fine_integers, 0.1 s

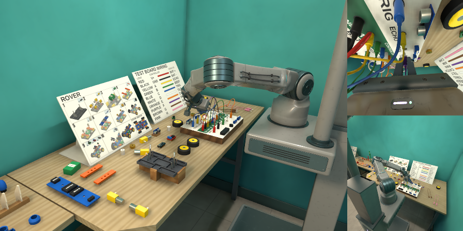R 485 -68 81, 0 -69 -73, 100 0 0, 10. Base. Camera -73 1168 609, 47 -80 -38, -85 -52 2
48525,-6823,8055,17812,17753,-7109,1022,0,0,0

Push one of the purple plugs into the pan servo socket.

48531,-6831,8073,17811,17756,-7119,39,3,2,4
